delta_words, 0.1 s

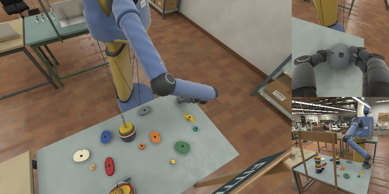R 306 1047 729, -34 73 59, 79 -12 61, 54, tips 0 -39 176, 15 36 178, -15 39 179. Base. Camera 1076, -1 82 57, 100 1 0

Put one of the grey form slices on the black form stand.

R right 0 close 4t500504500m500497500 B500500500
